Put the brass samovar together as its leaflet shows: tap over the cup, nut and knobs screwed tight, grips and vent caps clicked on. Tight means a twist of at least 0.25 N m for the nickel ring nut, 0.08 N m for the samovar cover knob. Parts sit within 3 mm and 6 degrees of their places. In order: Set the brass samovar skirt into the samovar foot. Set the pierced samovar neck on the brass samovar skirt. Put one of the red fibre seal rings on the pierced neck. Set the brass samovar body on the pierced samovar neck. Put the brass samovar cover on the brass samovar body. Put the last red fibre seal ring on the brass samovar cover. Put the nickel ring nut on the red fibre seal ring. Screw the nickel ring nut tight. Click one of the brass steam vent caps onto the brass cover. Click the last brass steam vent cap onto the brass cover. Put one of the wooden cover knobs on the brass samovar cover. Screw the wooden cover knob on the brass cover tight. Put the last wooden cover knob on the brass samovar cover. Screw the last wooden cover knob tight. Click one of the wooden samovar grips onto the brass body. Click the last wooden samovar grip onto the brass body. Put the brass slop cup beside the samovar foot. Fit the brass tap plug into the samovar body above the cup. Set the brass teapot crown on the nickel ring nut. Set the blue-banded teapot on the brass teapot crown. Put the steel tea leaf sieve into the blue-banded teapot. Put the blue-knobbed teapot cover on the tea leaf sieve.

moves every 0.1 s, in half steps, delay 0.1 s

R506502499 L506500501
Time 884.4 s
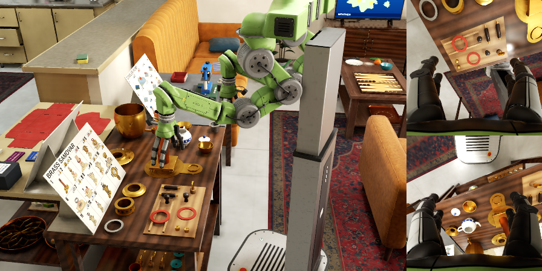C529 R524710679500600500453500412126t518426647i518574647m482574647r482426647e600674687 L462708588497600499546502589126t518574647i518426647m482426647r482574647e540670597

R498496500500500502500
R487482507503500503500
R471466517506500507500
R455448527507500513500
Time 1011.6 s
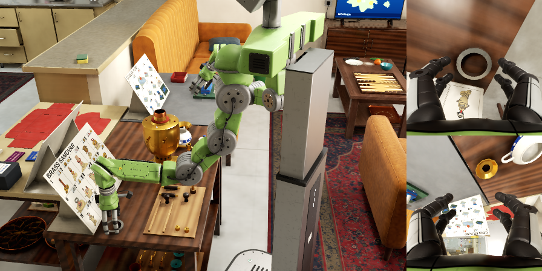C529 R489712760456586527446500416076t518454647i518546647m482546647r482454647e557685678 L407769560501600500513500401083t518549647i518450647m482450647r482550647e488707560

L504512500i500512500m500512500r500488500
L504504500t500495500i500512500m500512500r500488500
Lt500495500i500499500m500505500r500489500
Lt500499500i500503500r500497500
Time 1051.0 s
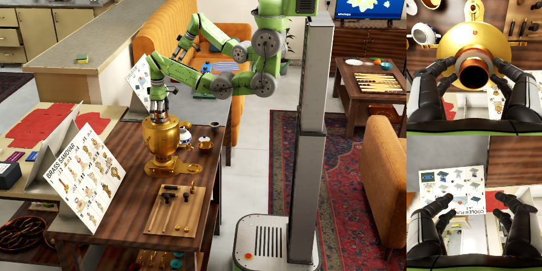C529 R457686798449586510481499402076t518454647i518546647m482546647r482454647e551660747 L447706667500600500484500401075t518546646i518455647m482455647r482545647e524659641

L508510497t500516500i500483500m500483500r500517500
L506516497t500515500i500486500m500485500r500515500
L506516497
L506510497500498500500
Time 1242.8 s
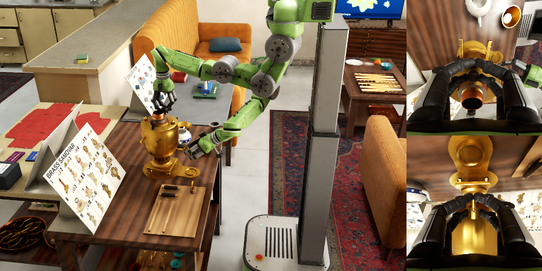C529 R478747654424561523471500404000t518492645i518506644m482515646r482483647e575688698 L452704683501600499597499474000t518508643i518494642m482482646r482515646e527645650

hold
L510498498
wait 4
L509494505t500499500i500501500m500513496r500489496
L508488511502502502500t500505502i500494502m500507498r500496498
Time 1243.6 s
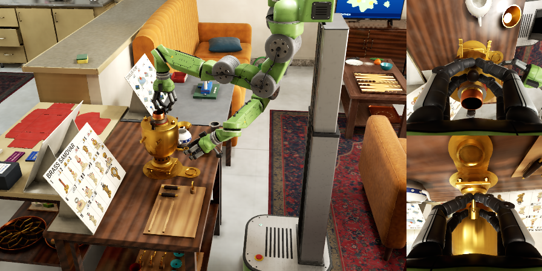C529 R478747654424561523471500404000t518492645i518506644m482515646r482483647e575688698 L452704683501600499597499474000t518508643i518494642m482481646r482515646e527645650

L506488511502498502500t500512503i500487504m500499500r500504500
Rr499520492 L506490509502490502500t500514503i500484504m500496501r500507500
Rr499520492 L505492505500472502500m500495501r500506500
Rr499520492 L503492504500458502500
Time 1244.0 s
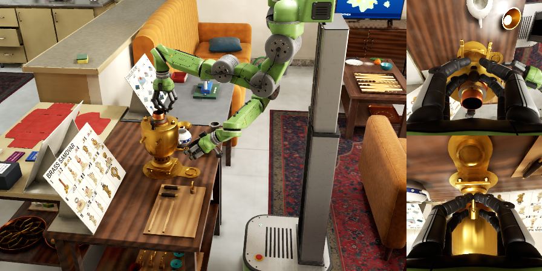C529 R478747654424561523470500404000t518492645i518506644m482515646r482483647e575688698 L451704684501600500598499480023t518520646i518481646m482479646r482521646e526644650

Rr499520492 L500492502500464502500t500501500i500498500m500499500r500501500
Rr499520492 L502494500503480504500t500497500i500503500m500503500r500497500
Rr499520492 L504492499503492504500t500495500i500505500m500505500r500495500
Rm499483493r499520492 L506490499t500495500i500505500m500505500
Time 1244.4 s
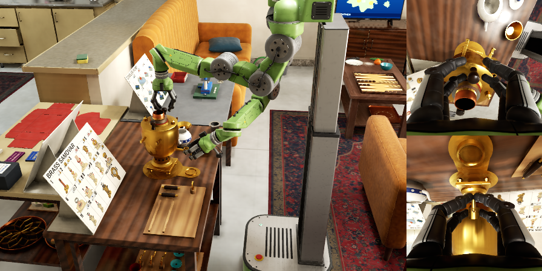C529 R478747654424561523471500404000t518492645i518506644m482515646r482483647e575688698 L450704685501600500600499501026t518521647i518479647m482479647r482522646e525642650

Rr499520492 Lt500495500i500505500m500506500r500495500
Rr499520492 Lt500496500i500504500m500500499r500495500
Rr499520492 Lt500499499i500502499m500504498r500498499
Rr499520492 Lt500495497i500509496m500512495r500490496
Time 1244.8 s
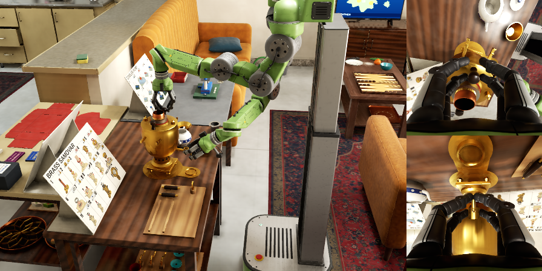C529 R478747654424561523471500404000t518492645i518506644m482515646r482483647e575688698 L450704685502600500600498502014t518515647i518485647m482480647r482518647e525642651

Rr499520492 Lt500489495i500517492m500521492r500482492
Rr499520492 Lt500486494i500521490m500527489r500476489
Rr499520492 Li500514493m500526489
Rr499520492
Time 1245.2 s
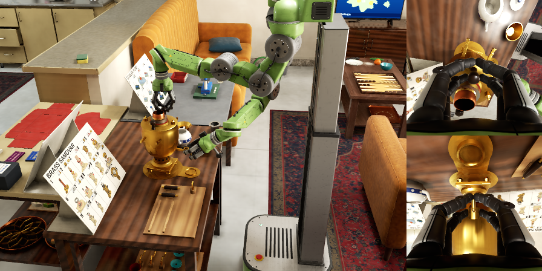C529 R478747654424561523471500404000t518492645i518506644m482515647r482483647e575688698 L450704685502600500600498502000t518507643i518496642m482482646r482517646e525642650

Rr499520492 Li500510495
Rr499520492
Ri499495498m499482493r499520492
Ri499495498m499482493r499520492
Ri499494497m499482492
Ri499494497m499482492r499520492
Ri499494497m499482492r499520492 L508488501501510504500
Ri499495498m499482493r499520492 L510488500501522504500
Ri499495498m499482493r499520492 L512488500500532502500
Ri499495497m499482492r499520491 L512488500502536502500
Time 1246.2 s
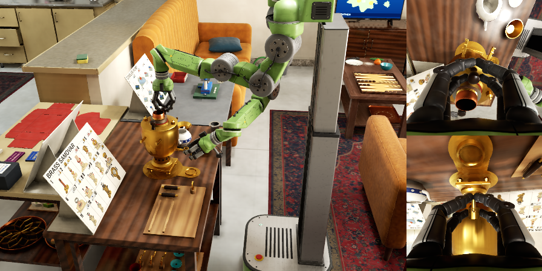C529 R478747654424561523471500404000t518492645i518506644m482515647r482483647e575688698 L451704684501600499600499491000t518507643i518496642m482482646r482517646e526643650

Ri499494497m499482492r499520492 L512488498502536502500m500525489
Ri499494497m499482492r499520492 L512488498503534504500r500477490
Ri499494497m499482492r499520492 L510488500501526504500
Ri499494498m499482493r499520492 L509490503500516502500t500493497
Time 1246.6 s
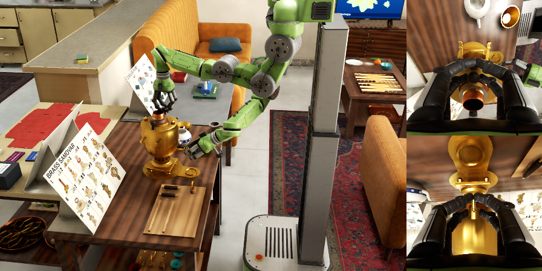C529 R478747654424561523471500404000t518492644i518506644m482515647r482483647e575688698 L452704684501600500594499466000t518507643i518496642m482482646r482516646e527645650

Ri499495498m499482493r499520492 Lr500478490
Ri499495498m499482493r499520492 Li500509495m500524489
Ri499494497m499482492r499520492 Lt500494497i500509496m500523490r500479491
Ri499494497m499482492r499520492 Li500508496
Ri499494497m499482492r499520492 Lt500495497m500522490r500480491
Ri499495497m499482492r499520491 Li500507497m500521491
Ri499495497m499482492r499520491 L509490503500506502500t500495498r500481492
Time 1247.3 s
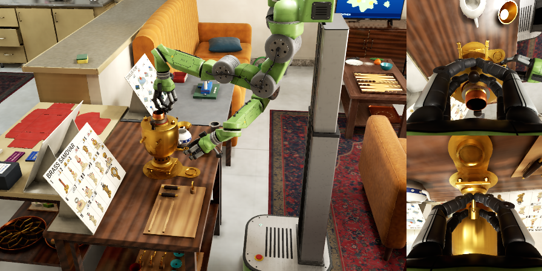C529 R478747654424561523470500404000t518492645i518506644m482515647r482483647e575688698 L452704684501600500592499461000t518508643i518496642m482482646r482517646e527645650

Ri499495498m499482492r499520492 L512492500500528502500m500522491r500480492
Ri499495498m499482492r499520492 L514492498500554502500i500508496r500480491
Ri499495498m499482492r499520492 L517494493500572502500m500521491
Ri499494497m499482492r499520492 L517496491500580500500t500496498i500506497m500520492r500480492
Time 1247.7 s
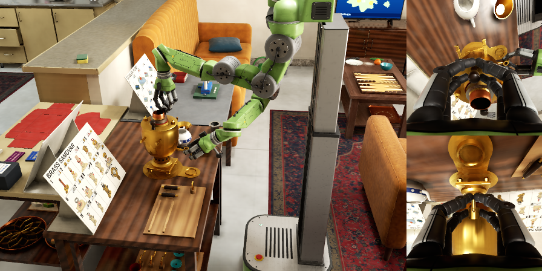C529 R478747654424561523471500404000t518492644i518506644m482515647r482483647e575688698 L453703683501600500578499437000t518508643i518496642m482483646r482518647e528647649

Ri499494497m499482492r499520492 L514498489500578500500i500505497m500518492r500481492
Ri499494497m499482492r499520491 L515500491500566500500t500497499i500504498m500517493r500483493
Ri499494498m499482492r499520492 L513500496500540500500
Ri499495498m499482492r499520492 L514500500500514500500
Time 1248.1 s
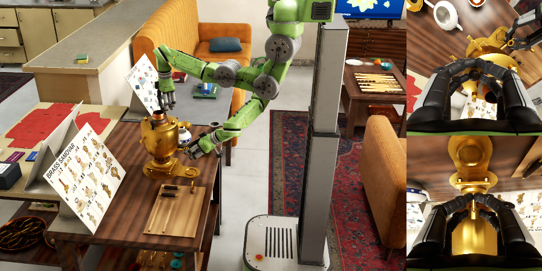C529 R478747654424561523471500404000t518492644i518506644m482515646r482483647e575688698 L454703681500600500536500407000t518508644i518496642m482483646r482517646e529650648

Ri499495498m499482492r499520492 Lm500516493e460504515
Ri499494497m499482492r499520492 Lt500498499i500503499r500485494
Ri499494497m499482492r499520492 Lm500515494
Ri499494497m499482492r499520492 L512500502500500500500
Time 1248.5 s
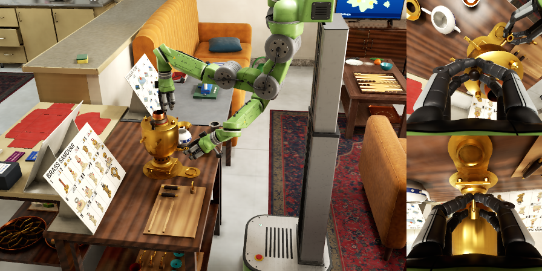C529 R478747654424561523471500404000t518492644i518506644m482515647r482483647e575688698 L454703681500600500534500406000t518508644i518495642m482483646r482517646e529651648

Ri499495497m499482492r499520491 Lt500498499i500503499r500486494
Ri499495497m499482492r499520491 Lt500502500i500498500m500510496r500490496
Ri499495498m499482492r499520492 L512498502t500509502i500489503m500501499r500499499
Ri499495498m499482492r499520492 L512494502t500514503i500483504m500494500r500505500
Rt501502500i499494498m499482492r499520492 L511492502500492500500i500485503m500493500r500505500
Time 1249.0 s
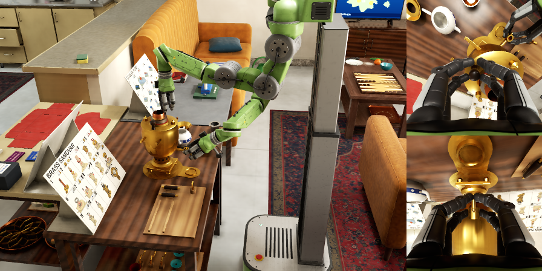C529 R478747654424561523470500404000t518492644i518506644m482515647r482483647e575688698 L454702682500600500533500406015t518517646i518486645m482482646r482520647e529650648

Ri499494497m499482492r499520491 L507494505500456500500i500491502r500504500e458482517
Ri499494497m499482492r499520492 L504496510500418500500r500502500
Ri499494497m499482492r499520492 L500498510500400500500m500499500
Ri499495497m499483492r499519492 L498500511500396500500
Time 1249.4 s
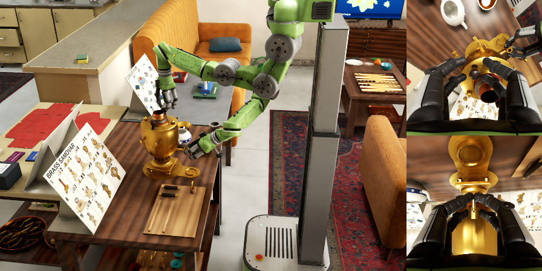C529 R478747654424561523471500404000t519492645i518506644m482515647r482483647e575688698 L453701684501600500575500434029t518523647i518478647m482476646r482523647e528646650

Rt499501499i499496498m499484493r499518492 L495500507500396500500m500501500
Rt499500499i499496498m499484493r499518493 L494498503500396502500
Ri499496498m499484493r499518493 L494496499500396502500
Rt500502499i499495497m499483492r499519492 L491492497500398502500
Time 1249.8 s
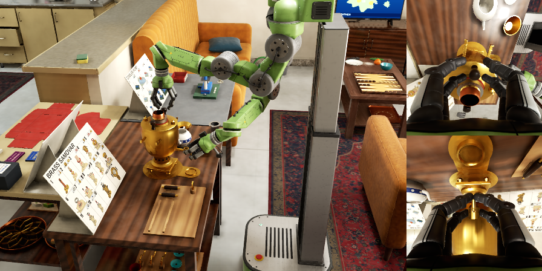C529 R478747654424561523471500404000t519492645i518506644m482515646r482483647e575688698 L450701685501600500600499507029t518523647i518478647m482477646r482523646e525640651

Ri499494497m499482492r499520491 L491488495501398504500
Ri499494497m499482492r499520491 L491484495501404506500t500497500i500503500m500502500r500497500
Ri499495498m499482492r499520492 L495484497501440506500t500494500i500505500m500504500r500495500
Ri499495498m499482492r499520492 L500486500503478506500i500505500m500504500
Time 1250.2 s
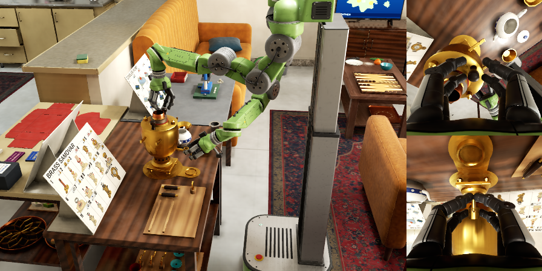C529 R478747654424561523471500404000t519492644i518506644m482515646r482483647e575688698 L448703683503600499576499565024t518520647i518480647m482479646r482521647e523637651

Ri499495498m499482493r499520492 L500482502t500494500i500505500m500504500r500495500
Ri499494498m499482493r499520492 L501478504i500505500m500499500r500495500
Ri499494497m499482492r499520491 Lt500499500i500501500m500501500r500498500
Ri499494497m499482492r499520492 L501474504503504508500t500497498i500505498m500507498r500495498
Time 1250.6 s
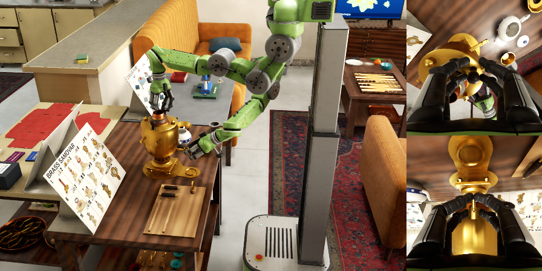C529 R478747654424561523471500404000t519492645i518506644m482515647r482483647e575688698 L448705683503600499575498566014t518514647i518485647m482479647r482517647e523638651

Ri499494497m499482492r499520492 L503474506503522508500t500492496i500512495m500515495r500488495
Ri499495498m499482492r499520492 L505476507503542508500t500487494i500519491m500522491r500481491
Ri499495497m499482492r499520491 L509478507503558506500m500522491r500480491
Ri499495497m499482492r499520491 L512476508505566505500r500481492
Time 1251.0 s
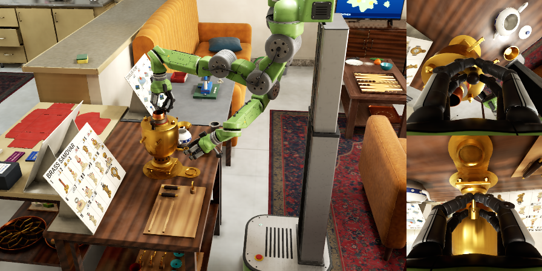C529 R478747654424561523470500404000t519492645i518506644m482515646r482483647e575688698 L449706683503600498590498543000t518507643i518495642m482482646r482515645e524640651

Ri499495497m499482492r499520491 L510474511505566505500i500509496
Ri499495498m499482492r499520492 L510470511505566505500r500484493
Ri499495498m499483492r499520492 L510470511503562506500t500495498i500508497m500518493r500485494
Ri499495498m499483492r499520491 L508470511503552506500t500496498i500507497m500516493r500487494
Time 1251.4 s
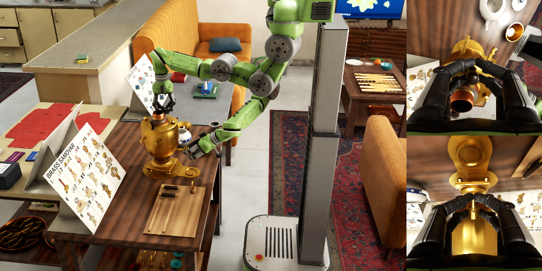C529 R478747654424561523470500404000t519492645i518506644m482515646r482483647e575688698 L451706683503600499600497496000t518507643i518495642m482484646r482512645e526644650

Ri499495498m499483493r499520492 L508470513503532506500t500507503i500491504m500502501r500502502
Ri499495498m499483493r499520492 Le457536519
Ri499495498m499483493r499520492 Le455534520
Ri499495498m499483493r499520492 Lt500502501m500507498
